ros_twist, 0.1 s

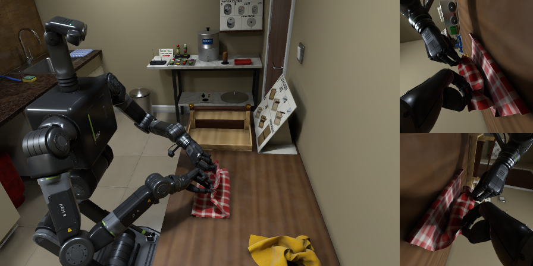R 481 -73 84, 86 -3 -52, 7 100 6, 0, tips 14 42 123, 24 56 125, 6 55 124, -10 43 56, -22 42 51. L 486 71 83, 86 4 -51, -8 99 -6, 0, tips 16 -42 122, 24 -55 124, 6 -55 124, -10 -43 56, -22 -42 51. Base. Camera 553 -839 833, -11 84 -54, 99 10 -4

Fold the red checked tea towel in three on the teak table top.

right_twist: {linear: {x: -0.052, y: -0.002, z: -0.039}, angular: {x: -0.03, y: -0.21, z: -0.12}}
right_gripper: {position: 0.000}
right_thumb: {thumb_x: 0.000, thumb_y: 0.000, thumb_z: 0.000}
right_index: {index_x: 0.000, index_y: 0.000, index_z: 0.000}
right_middle: {middle_x: 0.004, middle_y: -0.009, middle_z: 0.001}
right_ring: {ring_x: 0.000, ring_y: 0.000, ring_z: 0.000}
right_little: {little_x: 0.000, little_y: 0.000, little_z: 0.000}
left_twist: {linear: {x: -0.040, y: 0.006, z: -0.043}, angular: {x: 0.00, y: -0.22, z: 0.14}}
left_gripper: {position: 0.000}
left_thumb: {thumb_x: 0.000, thumb_y: 0.000, thumb_z: 0.000}
left_index: {index_x: 0.000, index_y: 0.000, index_z: 0.000}
left_middle: {middle_x: 0.000, middle_y: 0.000, middle_z: 0.000}
left_ring: {ring_x: 0.000, ring_y: 0.000, ring_z: 0.000}
left_little: {little_x: 0.000, little_y: 0.000, little_z: 0.000}
cmd_vel: {linear: {x: 0.000, y: 0.000}, angular: {z: 0.00}}
